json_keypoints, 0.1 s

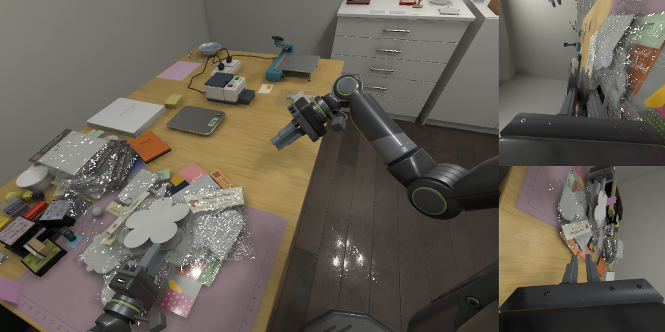R 569 34 937, 13 82 -56, 18 54 82, 14. L 469 399 828, 79 -61 -10, -13 0 -99, 23. Camera 153 265 1352, 65 -22 -73, -39 -92 -6
{"right": {"points": [553.5, -64.3, 1005.1, 565.9, 24.5, 923.5, 572.1, 42.7, 951.2]}, "left": {"points": [374.7, 471.3, 840.4, 466.5, 398.6, 806.6, 472.2, 398.7, 849.3]}}

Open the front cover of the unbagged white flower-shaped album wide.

{"right": {"points": [553.5, -64.3, 1005.1, 566.0, 24.5, 923.5, 572.1, 42.7, 951.2]}, "left": {"points": [375.1, 472.2, 840.2, 467.3, 398.5, 809.5, 472.5, 399.8, 852.2]}}
